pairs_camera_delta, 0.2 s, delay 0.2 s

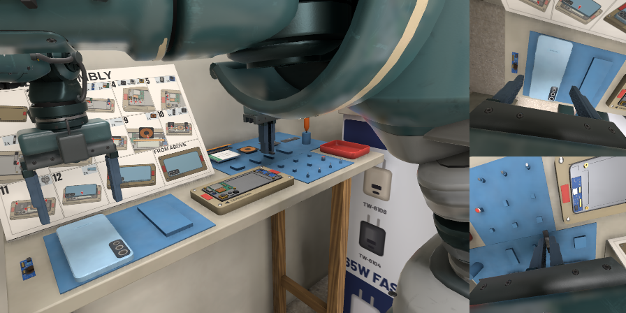R 83 -22 771, 6 95 32, -79 24 -57, 9. L -231 71 460, 6 95 31, 79 -23 56, 92. Base. Camera 271, -6 -95 -31

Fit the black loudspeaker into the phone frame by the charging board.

R: position x=-9 y=+17 z=-50 rotation rx=-0.2 ry=+0.0 rz=-0.1 grip=-2
